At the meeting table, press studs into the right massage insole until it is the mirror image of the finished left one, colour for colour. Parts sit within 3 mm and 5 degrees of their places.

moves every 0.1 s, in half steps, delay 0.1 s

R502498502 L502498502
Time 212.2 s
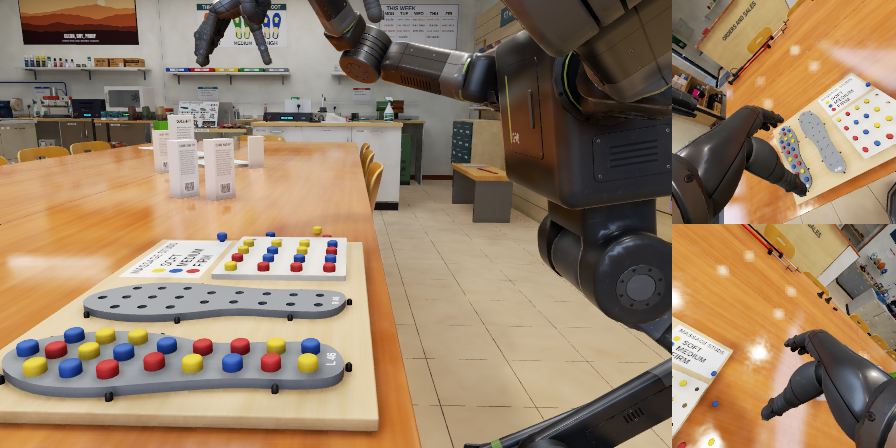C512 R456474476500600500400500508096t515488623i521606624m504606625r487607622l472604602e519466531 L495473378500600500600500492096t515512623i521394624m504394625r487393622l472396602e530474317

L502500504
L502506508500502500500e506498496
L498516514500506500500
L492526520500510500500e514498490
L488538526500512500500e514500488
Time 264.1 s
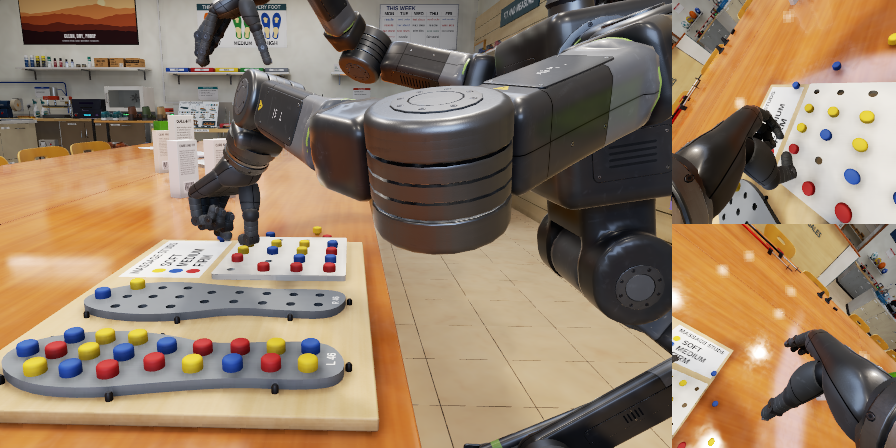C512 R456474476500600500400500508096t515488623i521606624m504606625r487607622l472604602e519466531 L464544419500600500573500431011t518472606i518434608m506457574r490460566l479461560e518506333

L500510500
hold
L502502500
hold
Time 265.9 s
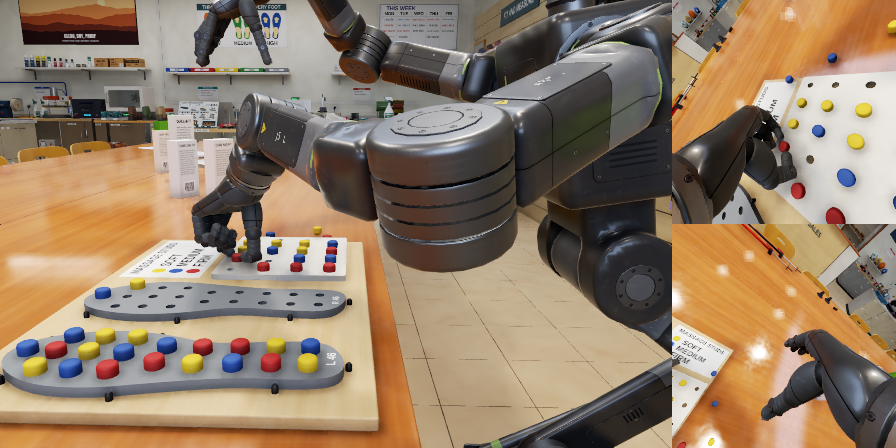C512 R456474476500600500400500508096t515488623i521606624m504606625r487607622l472604602e519466531 L465550419500600500573500431011t518472606i518434608m506457574r490460566l479461560e519509333

L502498502
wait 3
Lt500495500i501505500
L500496500
Li500505500
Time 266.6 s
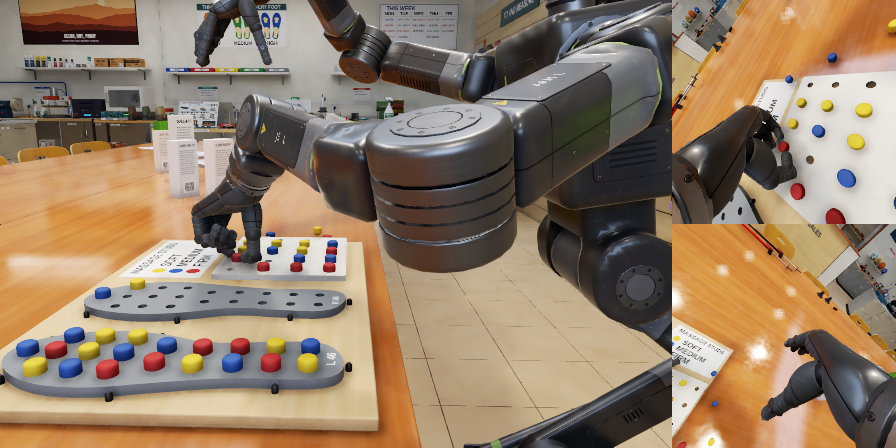C512 R456474476500600500400500508096t515488623i521606624m504606625r487607622l472604602e519466531 L465550420500600500573500431010t518471606i518435608m506457574r490460566l479461560e518509333

Lt500498500i500505500
Lt500502499i500501499
Lt500499498i501504497m500499498r500500499l500500499
Lt500495497i501506496m500500497r500500497l500500497
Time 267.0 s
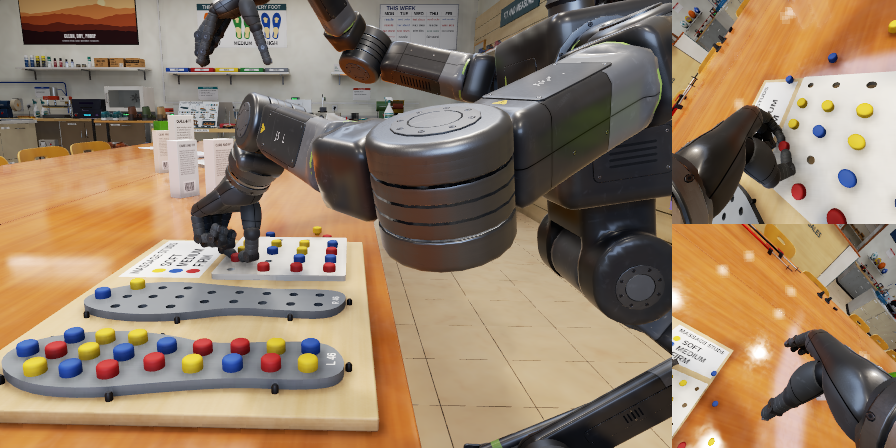C512 R456474476500600500400500508096t515488623i521606624m504606625r487607622l472604602e519466531 L465550420500600500573500431005t518469607i518440608m506457574r490460566l479461560e518509333

Lt501493497m500500497l501500497
Lt501493498i501507498m500500497r500500497
Li501508497m500500497r500500497l501499498
Lt500493497m500500497l500500498
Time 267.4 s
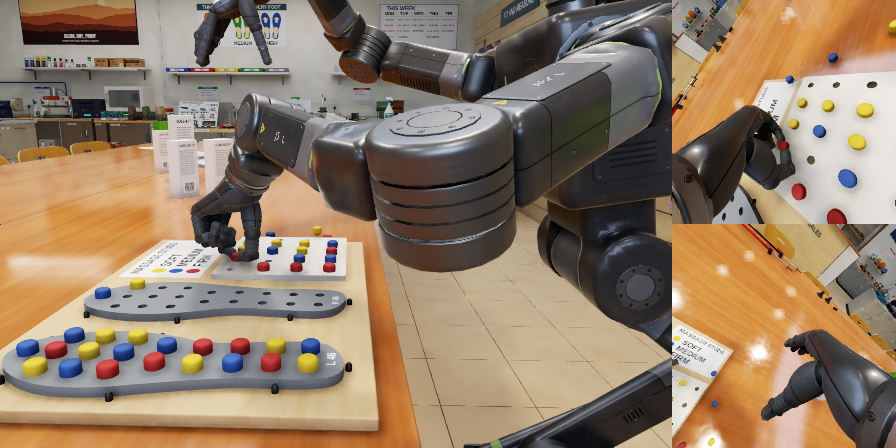C512 R456474476500600500400500508096t515488623i521606624m504606625r487607622l472604602e519466531 L465550420500600500573500431004t518468606i518440607m506457571r490460563l479461557e518509333

Lm500500497r500500497l500500498
Lm500500497r500500497l500500498
hold
Lm500500497r500499498l500499498
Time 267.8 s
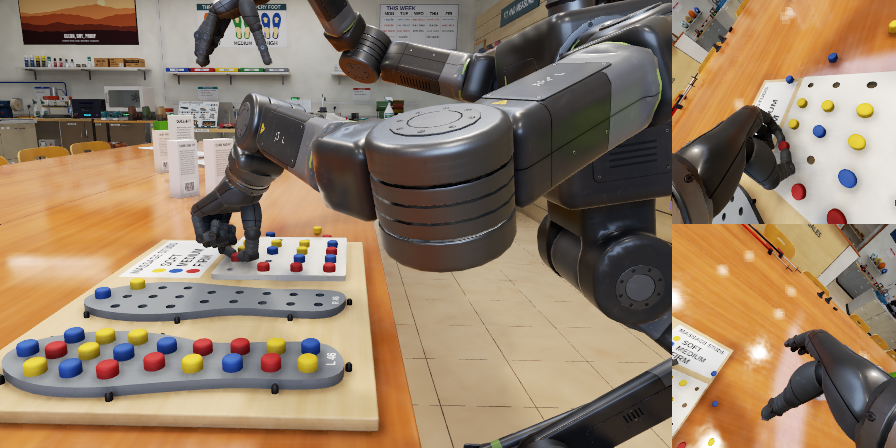C512 R456474476500600500400500508096t515488623i521606624m504606625r487607622l472604602e519466531 L465550420500600500573500431004t518467606i518440608m506457567r490460560l479460554e518509333

hold
hold
L502494502m500499499r499499499l500499499
L502490502
L502484502
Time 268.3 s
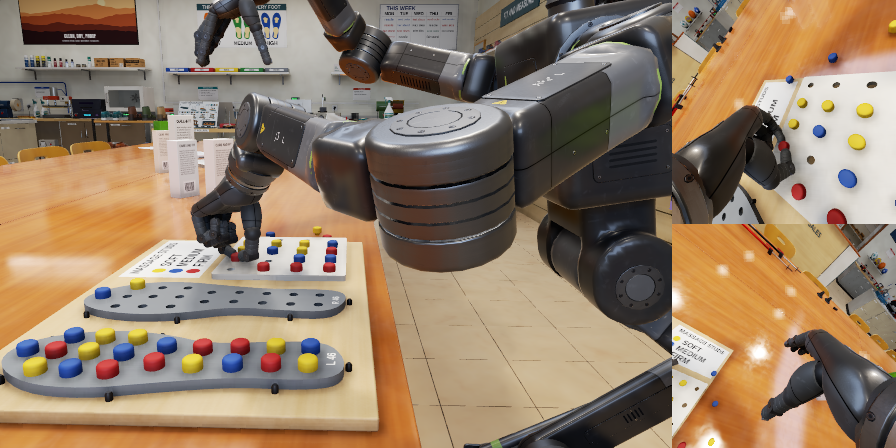C512 R456474476500600500400500508096t515488623i521606624m504606625r487607622l472604602e519466531 L465550420500600500573500431004t518467606i518440608m506456564r490459558l479459552e518509333

L502480500i502508496m500499499r500499499
L500474500
L498472496
L492472488e498480494
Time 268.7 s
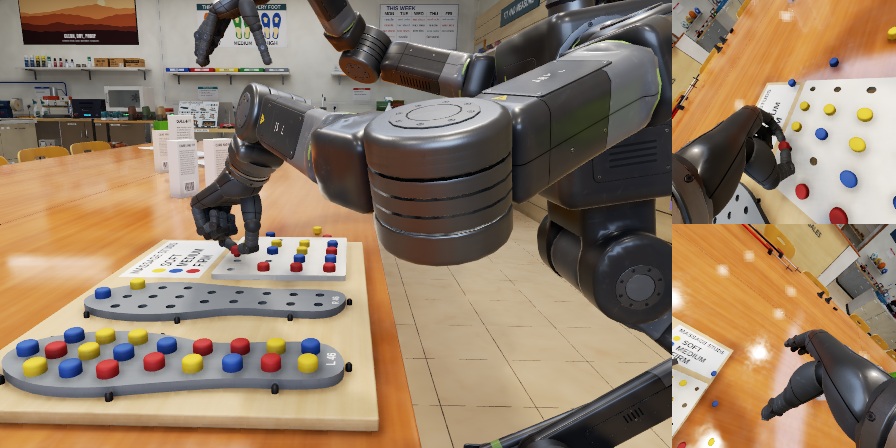C512 R456474476500600500400500508096t515488623i521606624m504606625r487607622l472604602e519466531 L465547420500600500573500431005t518467606i519440608m506455563r490458557l478458551e518508333

L484476476
L474480460
L468486446
L459494432
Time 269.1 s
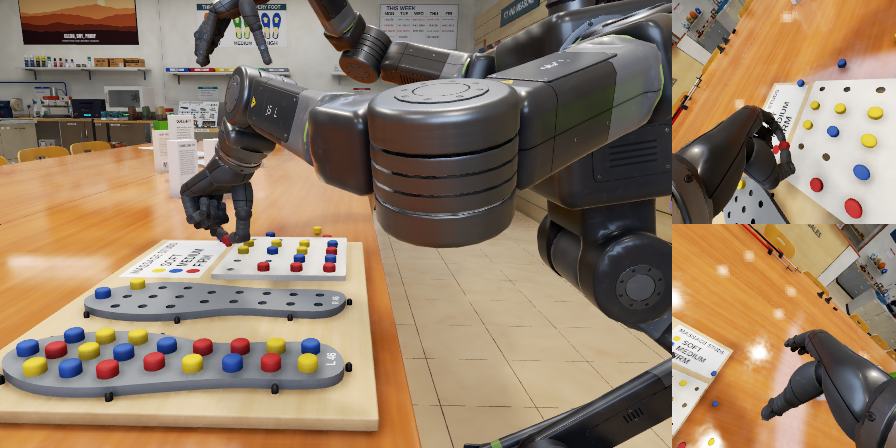C512 R456474476500600500400500508096t515488623i521606624m504606625r487607622l472604602e519466531 L461543416500600500573500431005t518467606i519440608m506455562r490458556l478458551e518504332

L451500426
L447502424
L449500426
L455496432
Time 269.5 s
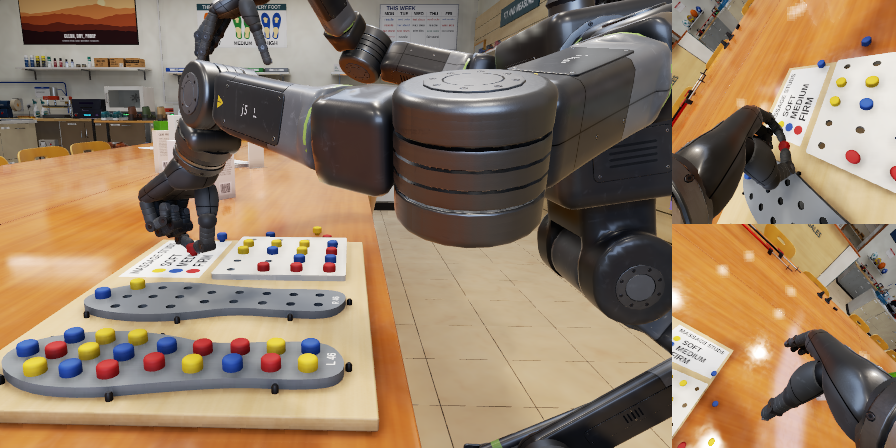C512 R456474476500600500400500508096t515488623i521606624m504606625r487607622l472604602e519466531 L452542402500600500573500431005t518467606i519440608m506455562r490458556l478458551e521503327

L459494440
L464496448
L470500456
L480508466
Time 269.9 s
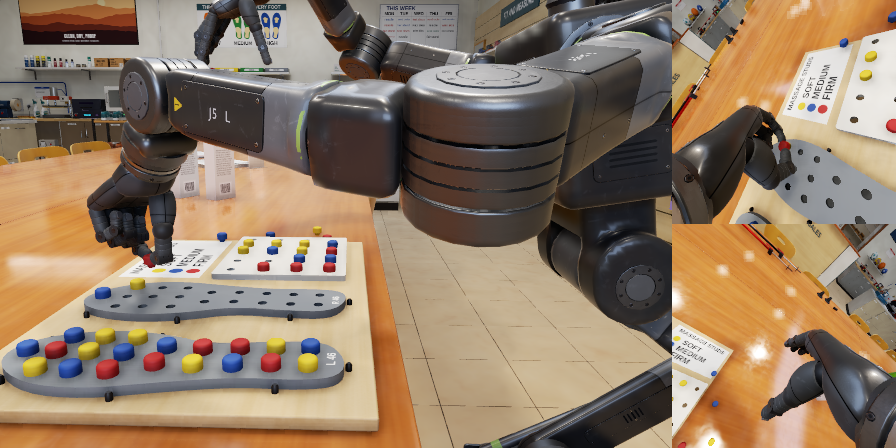C512 R456474476500600500400500508096t515488623i521606624m504606625r487607622l472604602e519466531 L444542389500600500573500431005t518467606i519440608m506455562r490458556l478458551e522502326

L486514476
L494518488
L498518496e500502500
L502514500
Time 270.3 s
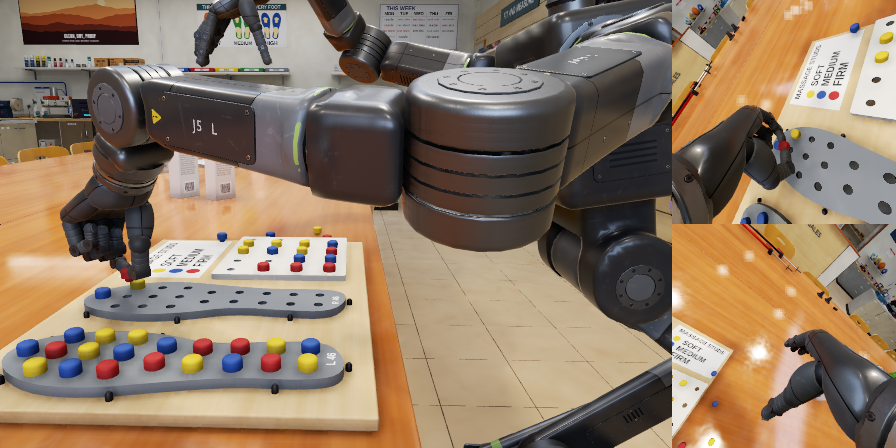C512 R456474476500600500400500508096t515488623i521606624m504606625r487607622l472604602e519466531 L440545384500600500573500431005t518467606i519440608m506455562r490458556l478458551e523503326

L500510498
hold
hold
hold
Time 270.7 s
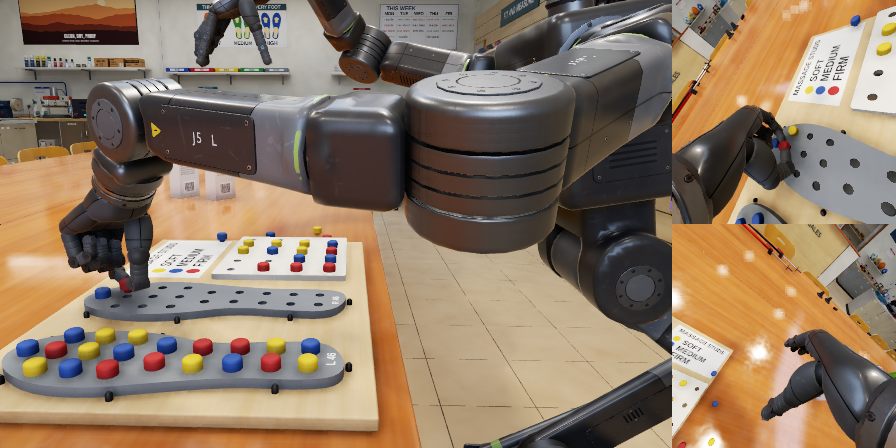C512 R456474476500600500400500508096t515488623i521606624m504606625r487607622l472604602e519466531 L440548383500600500573500431005t518467606i519440608m506455562r490458556l478458551e523503326

hold
L502498502
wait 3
L502498502
L502500504
hold
hold
L502498502
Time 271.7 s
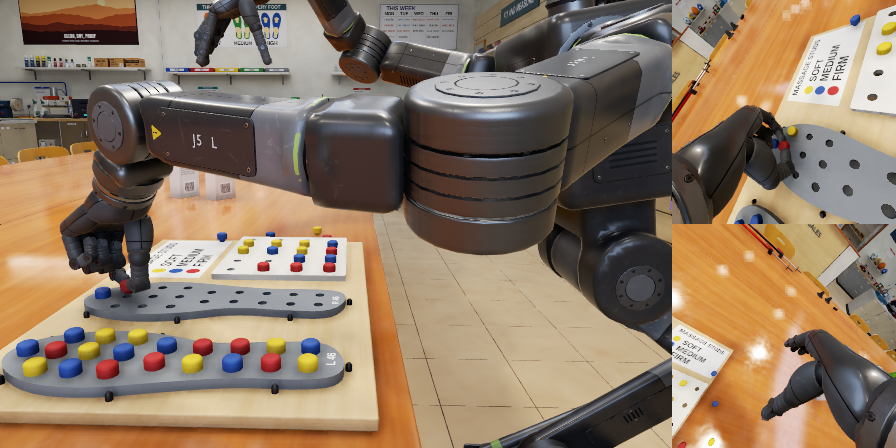C512 R456474476500600500400500508096t515488623i521606624m504606625r487607622l472604602e519466531 L440548384500600500573500431005t518467606i519440608m506455562r490458556l478458551e523504326

hold
Lt501494497i501509495r500499499l500500499
hold
hold
L502498500
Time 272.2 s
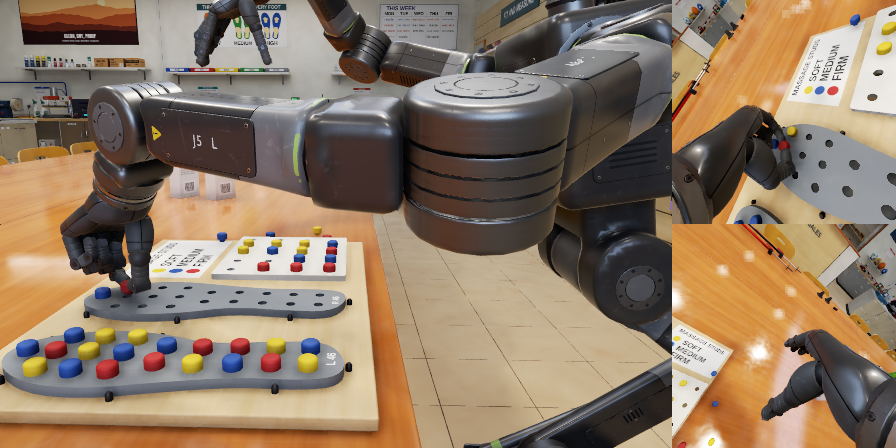C512 R456474476500600500400500508096t515488623i521606624m504606625r487607622l472604602e519466531 L440548384500600500573500431005t518467606i519440608m506455562r490457556l478458551e523504326

hold
hold
L500498500
hold
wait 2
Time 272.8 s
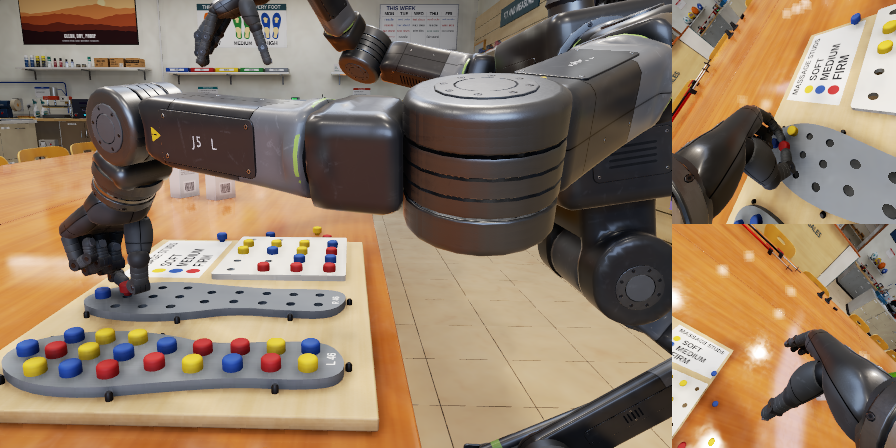C512 R456474476500600500400500508096t515488623i521606624m504606625r487607622l472604602e519466531 L440548384500600500573500431005t518467606i519440608m506455562r490457556l478458550e523504326

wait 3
L502498500
L502500500
L502502500
L502504500
L502504500
L502506502
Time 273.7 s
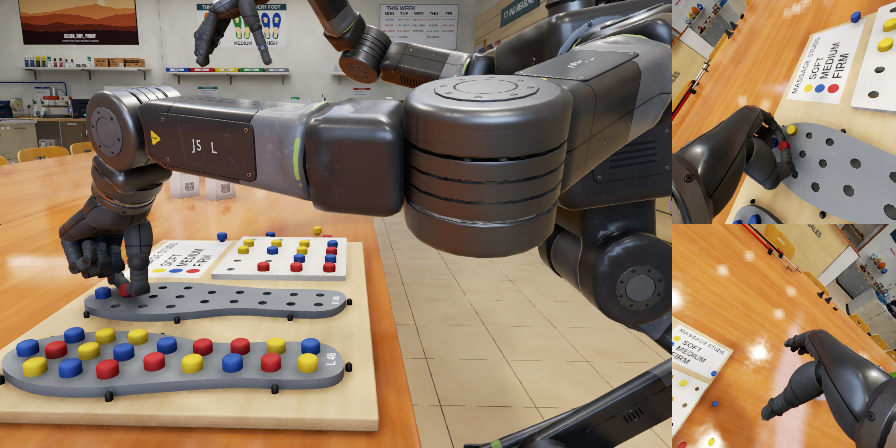C512 R456474476500600500400500508096t515488623i521606624m504606625r487607622l472604602e519466531 L440549384500600500573500431005t518467606i519440608m506455562r490457556l478458551e523504326

L502506502
L504506502
L504506500
hold
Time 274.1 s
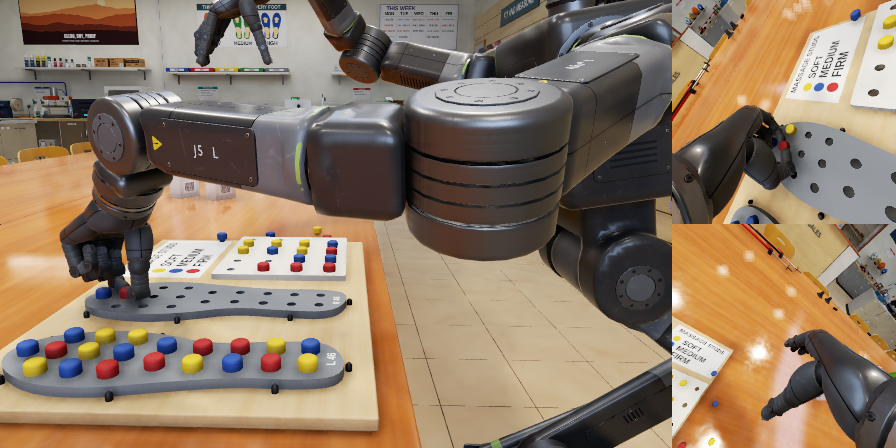C512 R456474476500600500400500508096t515488623i521606624m504606625r487607622l472604602e519466531 L440550384500600500573500431005t518467606i519440608m506455562r490457556l478458550e523505326

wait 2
L504502502t500497499i501505498
L504498504t500500501i500501500
L502494504t500501500i500499500
Lt500502500i500498500
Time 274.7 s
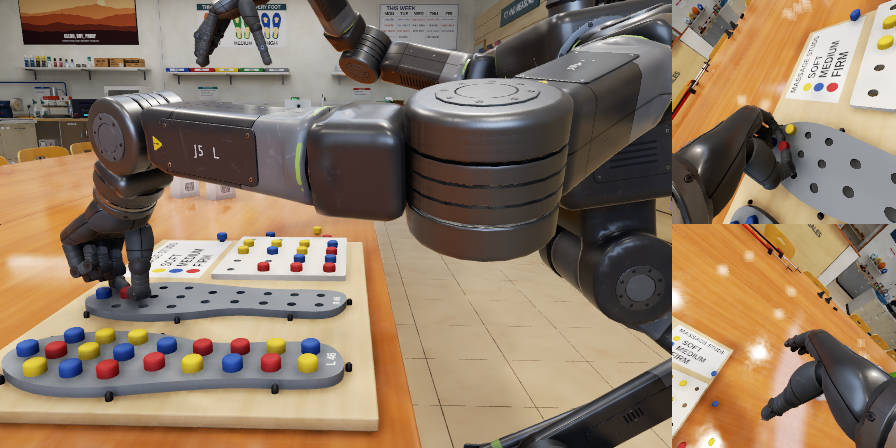C512 R456474476500600500400500508096t515488623i521606624m504606625r487607622l472604602e519466531 L440550384500600500573500431005t518468607i519440608m506455562r490457556l478458550e523505326

L500492502t500503500i500497500
L500490500t500503500i500497500
L502486500t500503500i499497500m500500501
L504484500t499501500m500501505r500501502l500501501
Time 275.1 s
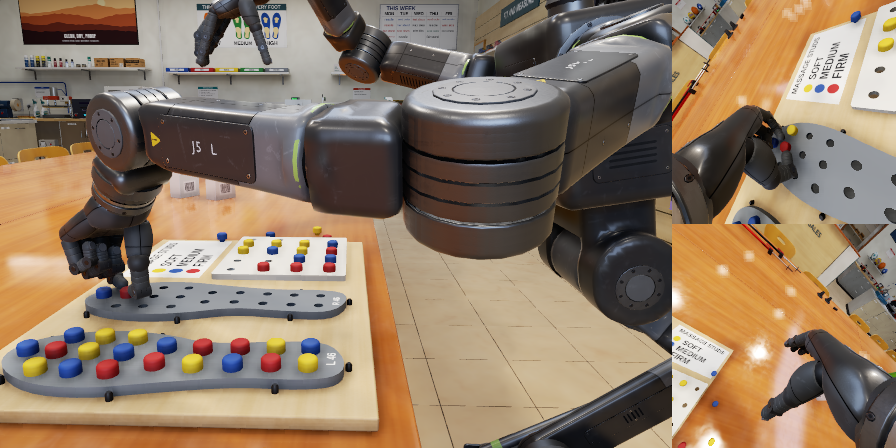C512 R456474476500600500400500508096t515488623i521606624m504606625r487607622l472604602e519466531 L439549384500600500573500431011t518471607i518437608m506455562r490457556l478458550e523504327

L504480502i499498500m500501506r500502506l501502505
L506474504m500500506r500502505l500501504
L510470510m500500506r500503505l501501506
L518468518m500501505r500502503
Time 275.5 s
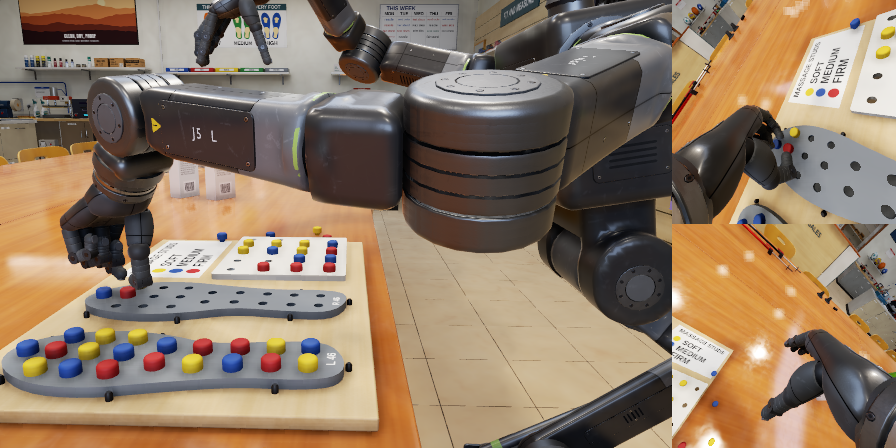C512 R456474476500600500400500508096t515488623i521606624m504606625r487607622l472604602e519466531 L440546384500600500573500431012t517472607i517434608m506456569r490459561l478460555e523503326

L530474534m500501504r500501503l501501504
L542484550m500500502l500500502
L553494568
L561500579r500499501e496502506
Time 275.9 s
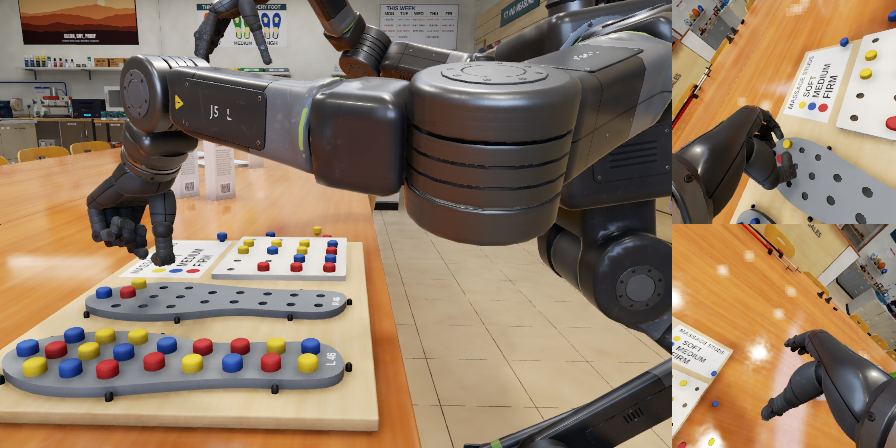C512 R456474476500600500400500508096t515488623i521606624m504606625r487607622l472604602e519466531 L446542391500600500573500431012t517472607i517434608m506457574r490461564l479461559e523502325

L567502585r500499501
L569502583r500499501
L571502585
L569498585r500500501
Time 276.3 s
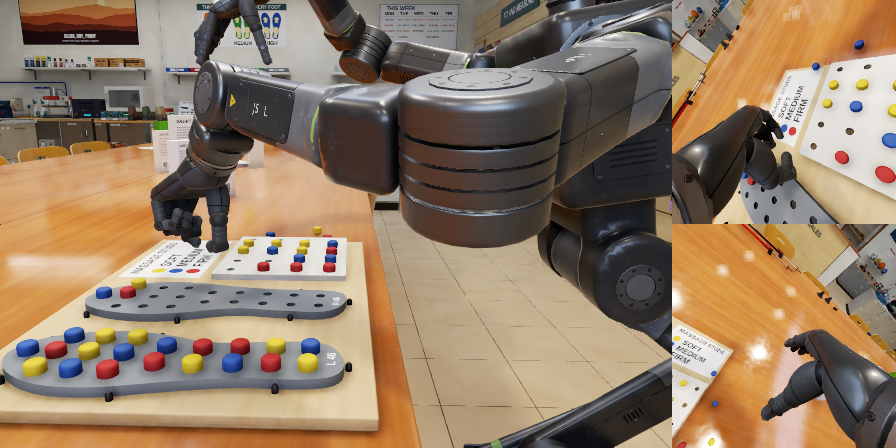C512 R456474476500600500400500508096t515488623i521606624m504606625r487607622l472604602e519466531 L458542407500600500573500431012t517472607i517434608m506456574r490460565l479461559e522503327

L565492581
L559492573
L549496558
L542502548e484504526
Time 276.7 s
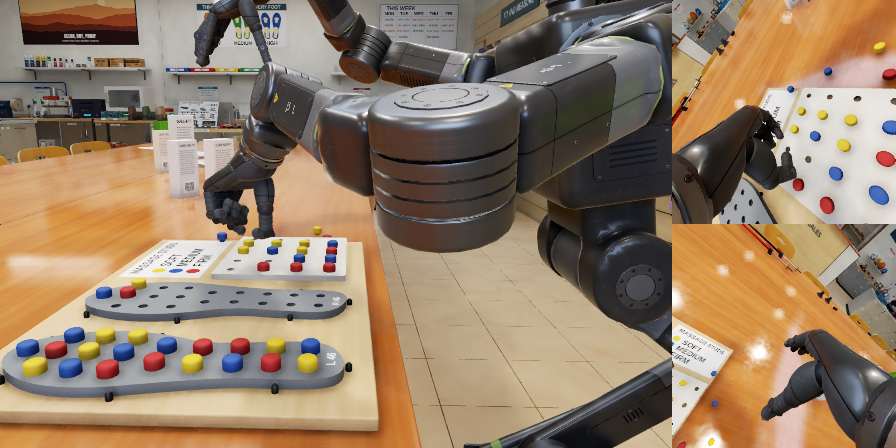C512 R456474476500600500400500508096t515488623i521606624m504606625r487607622l472604602e519466531 L470542422500600500573500431012t517472607i517434608m506456574r490460566l479461559e518505332

L532508536
L524512526
L514516514
L506516504
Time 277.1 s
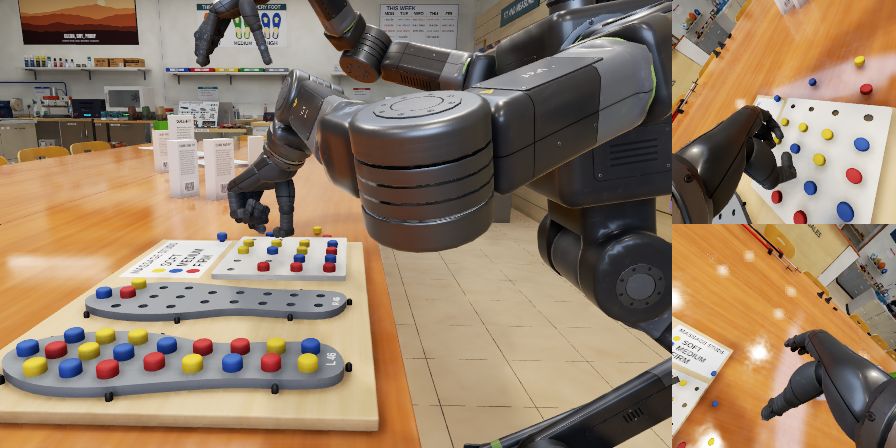C512 R456474476500600500400500508096t515488623i521606624m504606625r487607622l472604602e519466531 L476544428500600500573500431012t517472607i517434608m506456574r490460566l479461559e516506336

L504514502
L504508500
L502504502
hold
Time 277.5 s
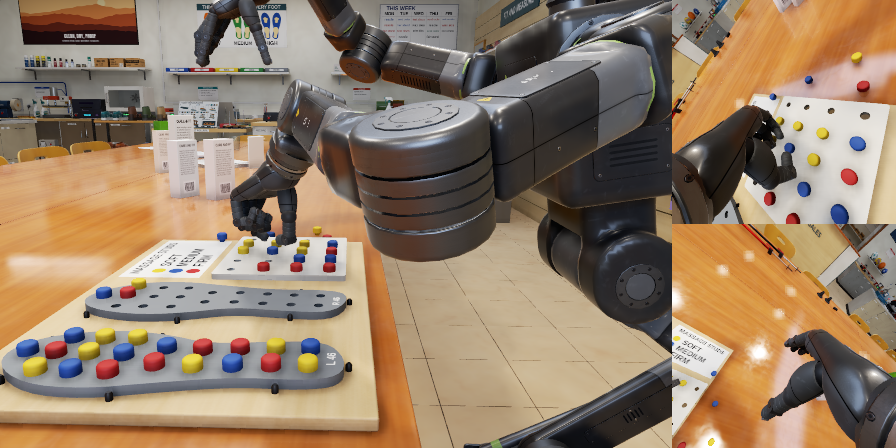C512 R456474476500600500400500508096t515488623i521606624m504606625r487607622l472604602e519466531 L476546429500600500573500431012t517472607i517434608m506456574r490460566l479461559e516508337

hold
hold
L502500500
hold
hold
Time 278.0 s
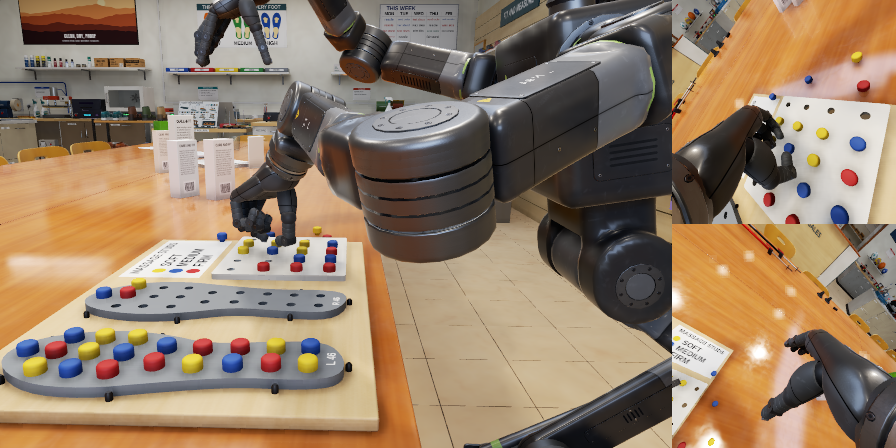C512 R456474476500600500400500508096t515488623i521606624m504606625r487607622l472604602e519466531 L476547429500600500573500431012t517472607i517434608m506456574r490460566l479461559e516508337

L500498498
hold
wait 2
L502500500
L504504500
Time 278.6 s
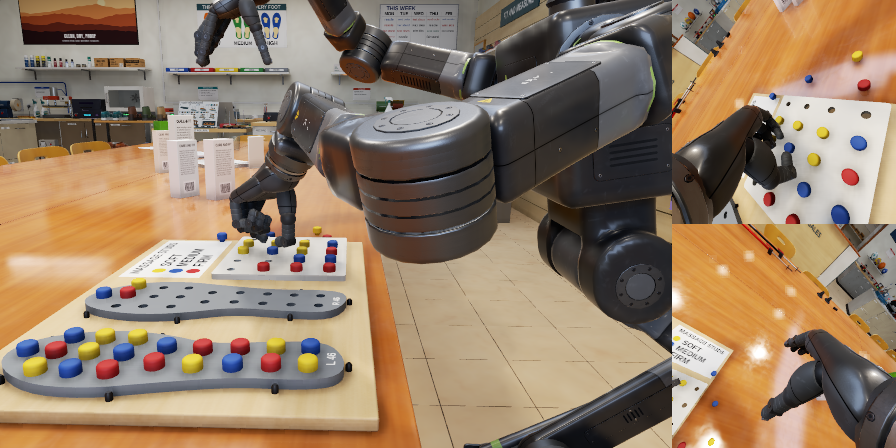C512 R456474476500600500400500508096t515488623i521606624m504606625r487607622l472604602e519466531 L476547429500600500573500431012t517472607i517434608m506456574r490460566l479461559e516509337

L504508500
L504508500
L502508500
L502508500
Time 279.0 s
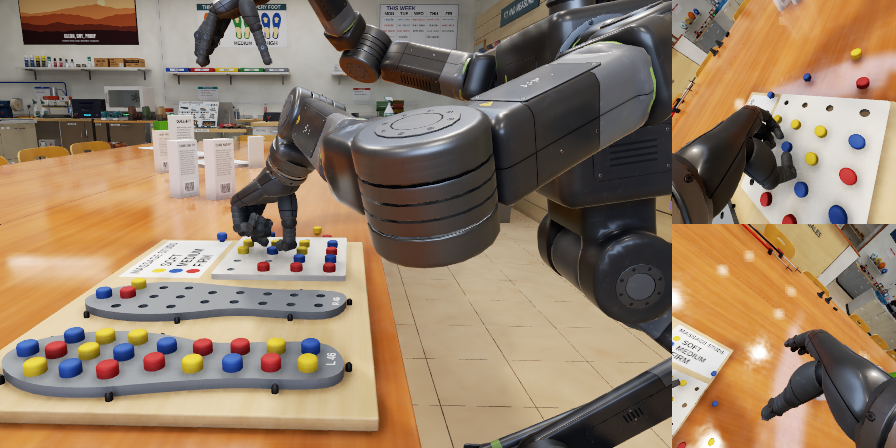C512 R456474476500600500400500508096t515488623i521606624m504606625r487607622l472604602e519466531 L476549429500600500573500431012t517472607i517434608m506456574r490460566l479461559e516509337

hold
hold
L502500500
hold
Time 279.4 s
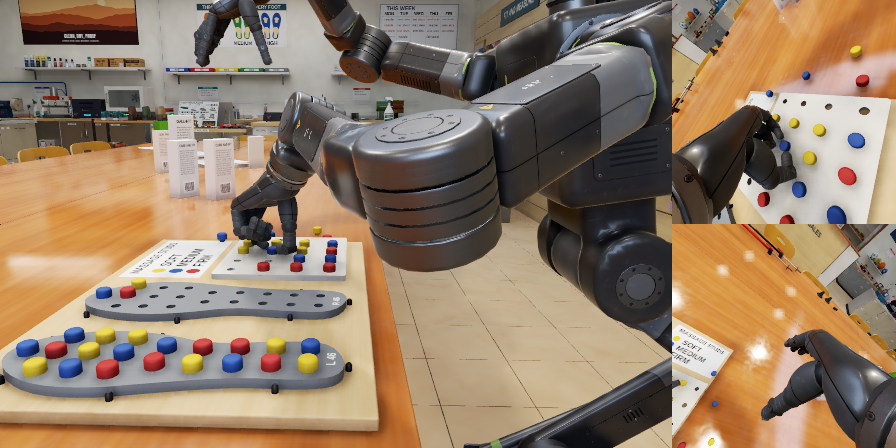C512 R456474476500600500400500508096t515488623i521606624m504606625r487607622l472604602e519466531 L476550429500600500573500431012t517472607i517434608m506456574r490460566l479461559e517510337

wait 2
Lt500497500i500503500
Lt500495500i501505500
Li501505500
Li501506500
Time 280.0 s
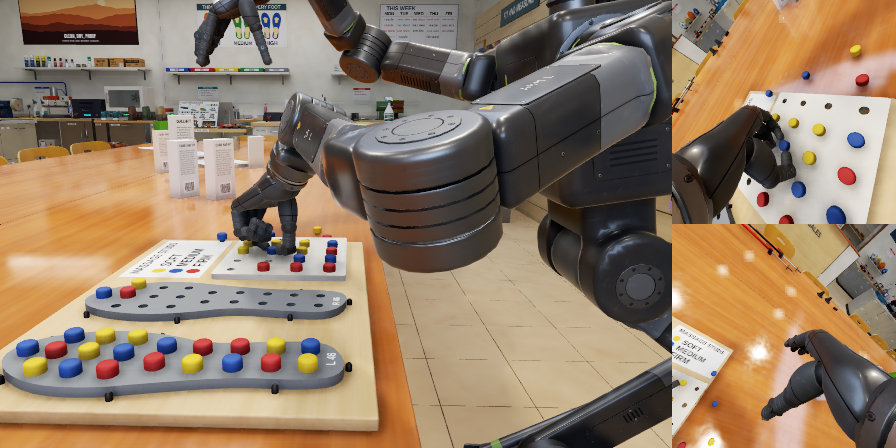C512 R456474476500600500400500508096t515488623i521606624m504606625r487607622l472604602e519466531 L476550429500600500573500431008t517469607i518436608m506456574r490460566l479461559e517510337

Li500506500
Lt500501499i500502499
Lt501498497i501503496m500500498r500499498l500500498
Lt501494496i501506495m500500497r500500497
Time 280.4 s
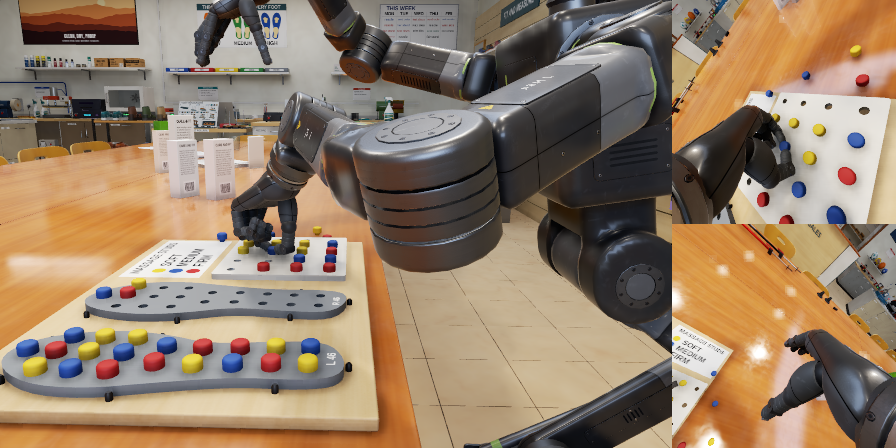C512 R456474476500600500400500508096t515488623i521606624m504606625r487607622l472604602e519466531 L476550429500600500573500431005t517468607i518440609m506456574r490460566l479461559e517510337

Lm500500497r500500497l501500497
Lt500493498i501508497m500500497r500500497
Lm500500497r500500497l501499498
Lm500500497r500500497l500500498
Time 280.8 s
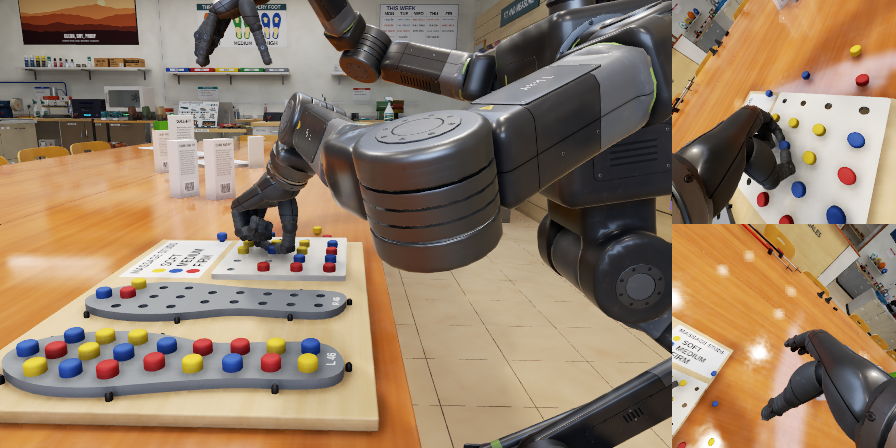C512 R456474476500600500400500508096t515488623i521606624m504606625r487607622l472604602e519466531 L476550429500600500573500431004t518467606i518440608m506456570r490460563l479461556e517510337

Lm500500497r500500497l500500498
hold
Lm500500497r500499497l500499498
hold
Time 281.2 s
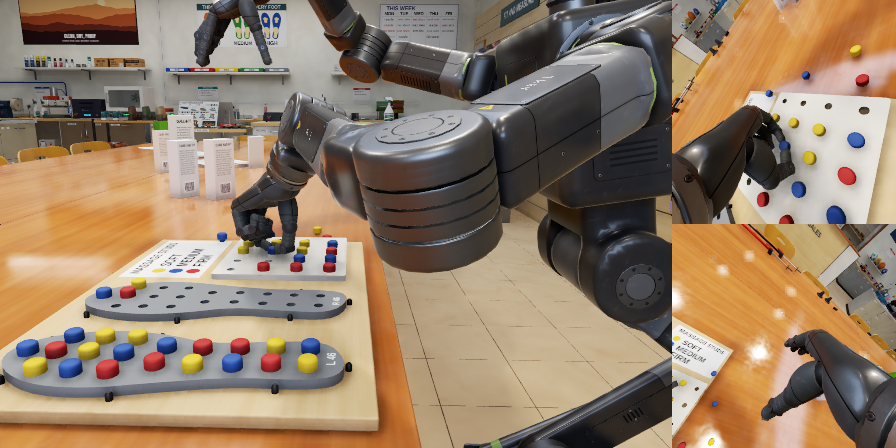C512 R456474476500600500400500508096t515488623i521606624m504606625r487607622l472604602e519466531 L476550429500600500573500431004t518467606i518440608m506456566r490460559l479460554e517510337

Lm500500497l500499498
hold
Lm500499498r499499499l500499499
hold
L502496502
L500492502r500498499
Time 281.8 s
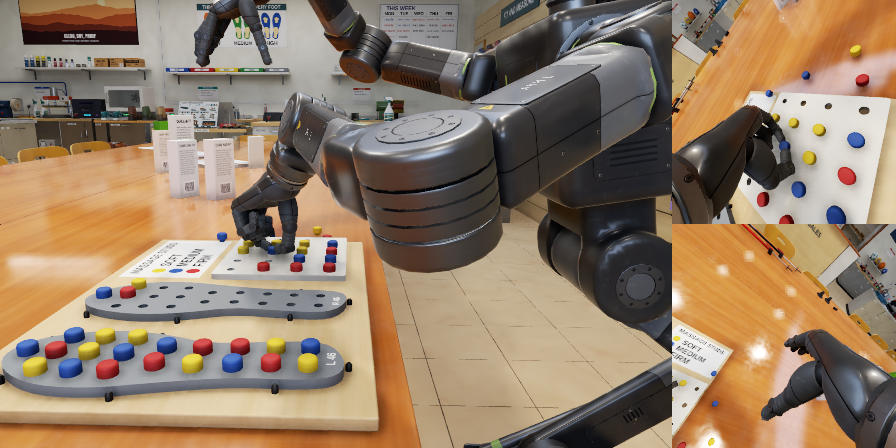C512 R456474476500600500400500508096t515488623i521606624m504606625r487607622l472604602e519466531 L476550429500600500573500431004t518467606i518440608m506455563r490458557l478458551e517510337

L500488502
L500482500
L502476498
L502470498
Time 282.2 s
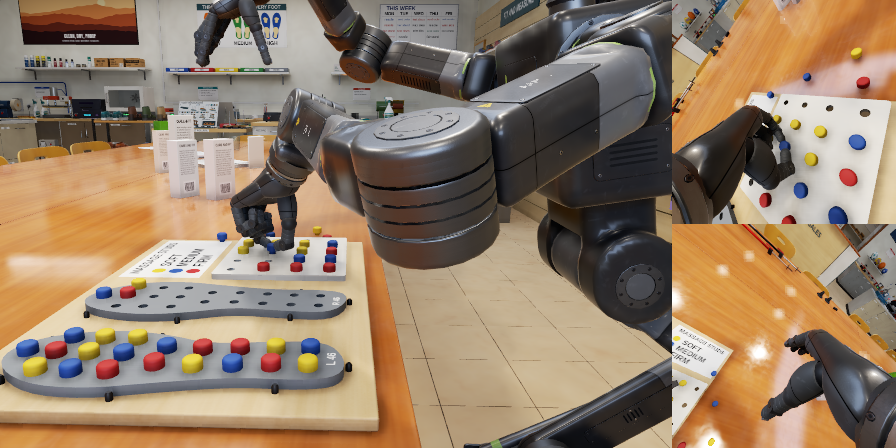C512 R456474476500600500400500508096t515488623i521606624m504606625r487607622l472604602e519466531 L476548429500600500573500431004t518467606i518440608m506455562r490457556l478458551e516509337

L496468492
L484470478
L470478458
L461488442
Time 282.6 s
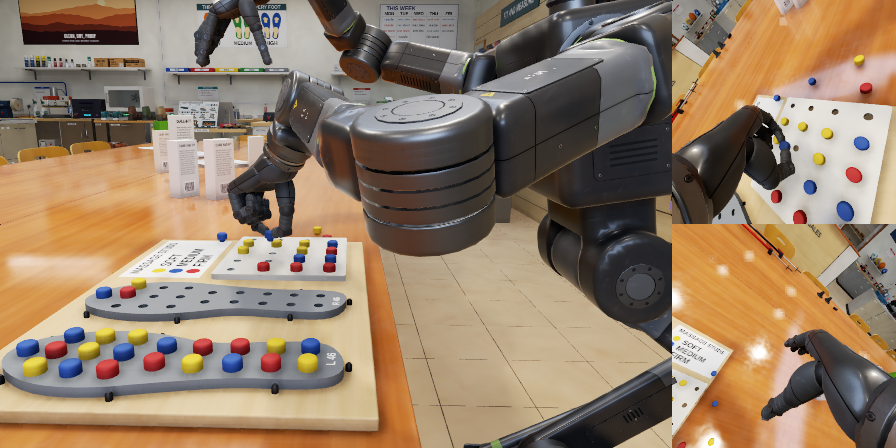C512 R456474476500600500400500508096t515488623i521606624m504606625r487607622l472604602e519466531 L475543427500600500573500431004t518467606i518440608m506455562r490457556l478458551e516507336

L451494428
L443494413e526482458
L437494403
L435496401
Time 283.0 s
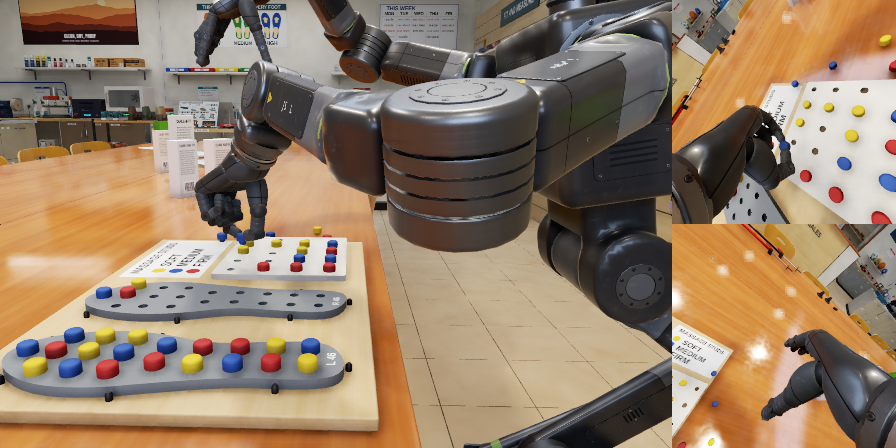C512 R456474476500600500400500508096t515488623i521606624m504606625r487607622l472604602e519466531 L466542414500600500573500431004t518467606i518440608m506455562r490457556l478458551e521504329

L435496403
L435496405
L437494413
L439494421
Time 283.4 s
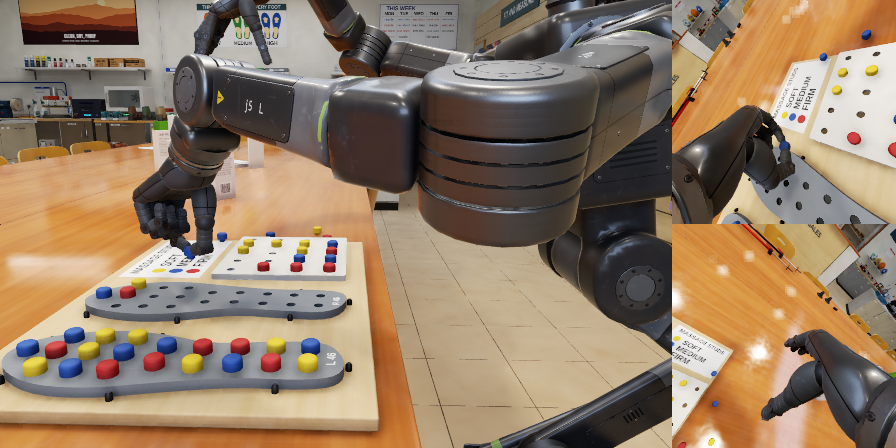C512 R456474476500600500400500508096t515488623i521606624m504606625r487607622l472604602e519466531 L453541395500600500573500431004t518467606i518440608m506455562r490457556l478458551e525502323

L447496432
L459500442e496494504
L470508456
L480516468
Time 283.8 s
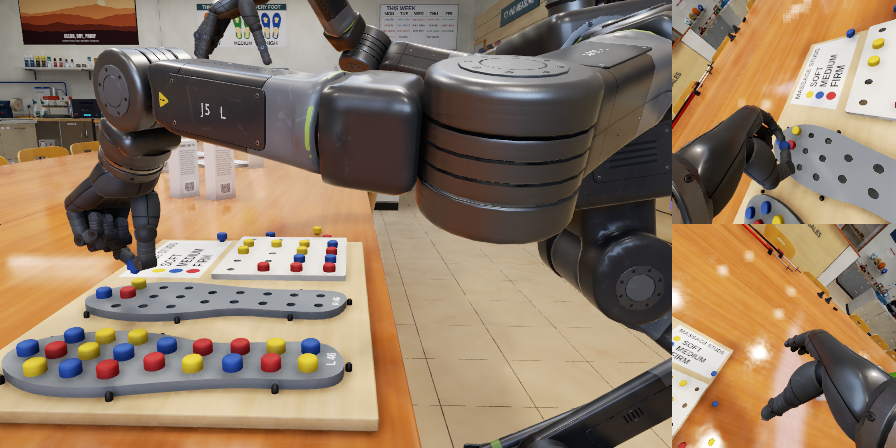C512 R456474476500600500400500508096t515488623i521606624m504606625r487607622l472604602e519466531 L442541381500600500572500431004t518467606i518440608m506455562r490457556l478458551e525501324

L490522482
L498522494
L502516500
L502510502
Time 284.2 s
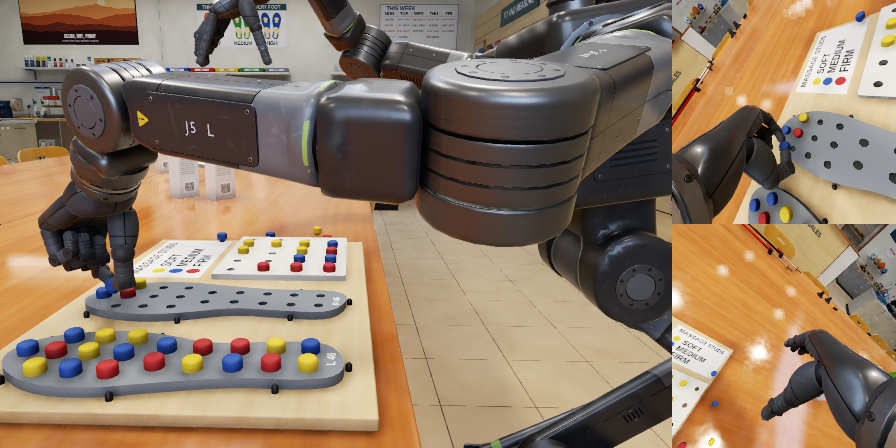C512 R456474476500600500400500508096t515488623i521606624m504606625r487607622l472604602e519466531 L439545376500600500573500431004t518467606i518440608m506455562r490457556l478458551e525502324

L502506500
hold
hold
hold
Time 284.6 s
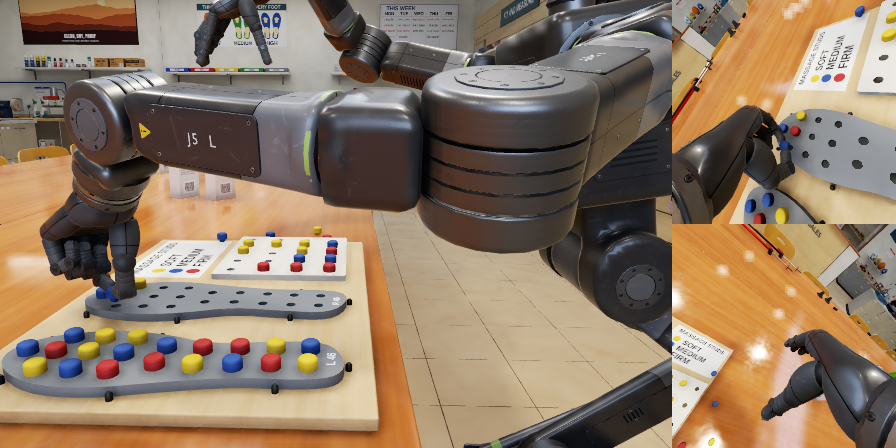C512 R456474476500600500400500508096t515488623i521606624m504606625r487607622l472604602e519466531 L439547376500600500573500431004t518467606i518440608m506455562r490457556l478458551e525503324

hold
L502498502
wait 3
L504500502
L506502502
hold
L502498502
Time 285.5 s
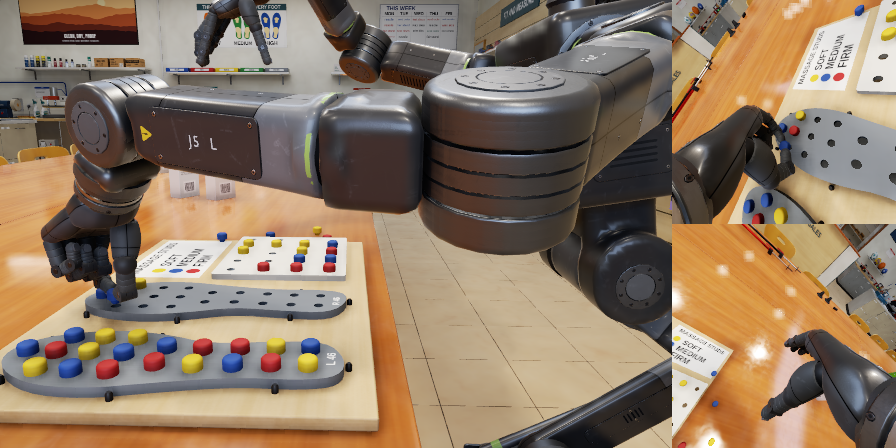C512 R456474476500600500400500508096t515488623i521606624m504606625r487607622l472604602e519466531 L439548376500600500573500431004t518467606i518440608m506455562r490457556l478458551e525503324

hold
hold
L502498502
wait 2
Lt500494497i502508495
hold
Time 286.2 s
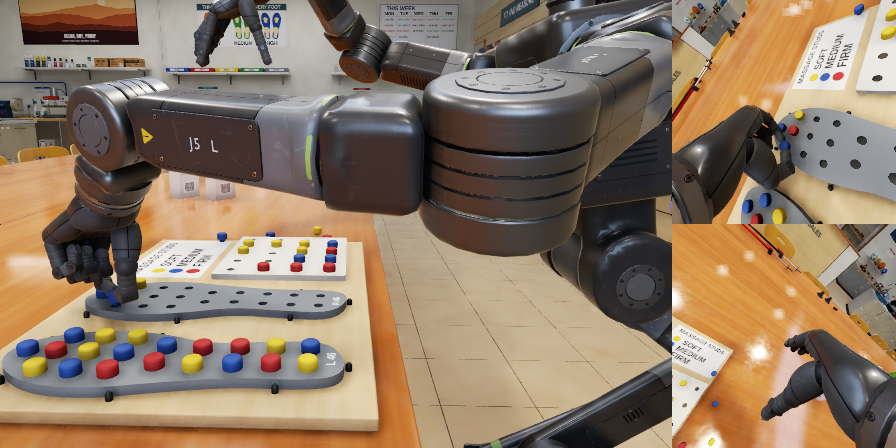C512 R456474476500600500400500508096t515488623i521606624m504606625r487607622l472604602e519466531 L439548376500600500573500431004t518467606i518440608m506455562r490457556l478458551e525503324

hold
hold
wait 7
L500496502
hold
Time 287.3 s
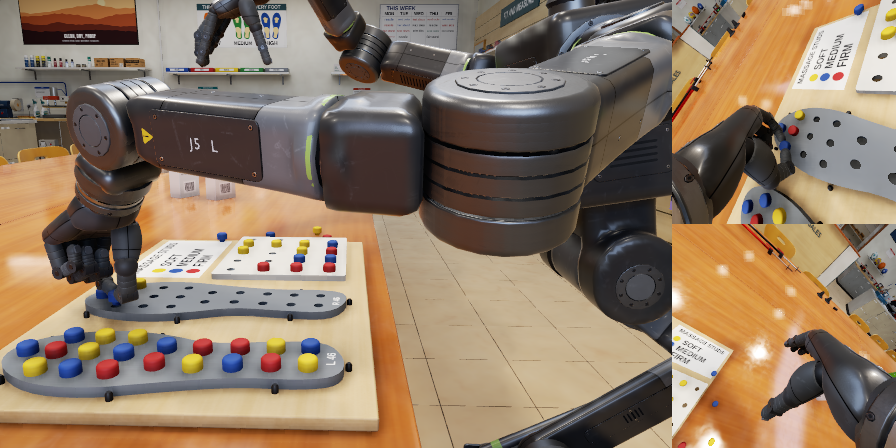C512 R456474476500600500400500508096t515488623i521606624m504606625r487607622l472604602e519466531 L439548376500600500573500431004t518467606i519440608m506455562r490457556l478458551e525503324

hold
L500498502
hold
hold
hold
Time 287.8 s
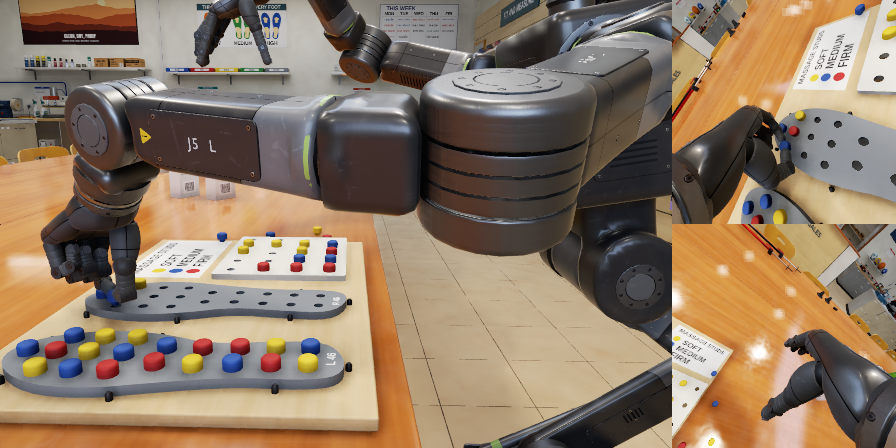C512 R456474476500600500400500508096t515488623i521606624m504606625r487607622l472604602e519466531 L439548377500600500573500431004t518467606i519440608m506455562r490457556l478458551e525503324

hold
hold
hold
L504496502
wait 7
L502498500
L500500500
L500502500
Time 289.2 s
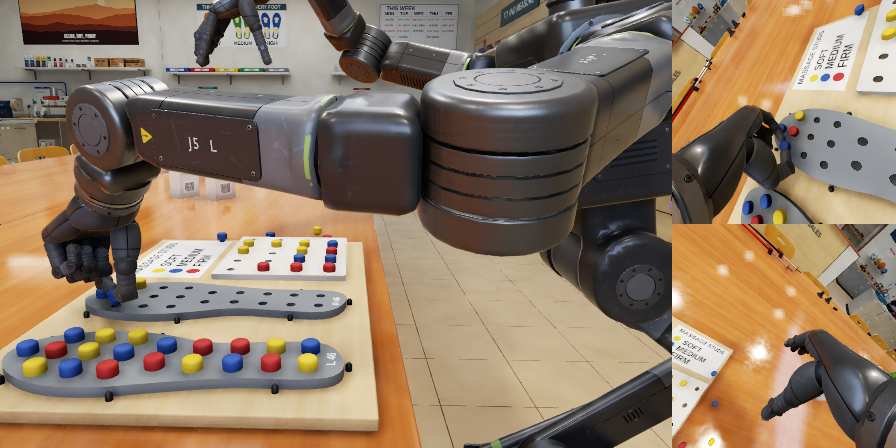C512 R456474476500600500400500508096t515488623i521606624m504606625r487607622l472604602e519466531 L439548377500600500573500431004t518467606i519440608m506455562r490457556l478458551e525503324

L500502502
L502502502
L502506502
L502510502
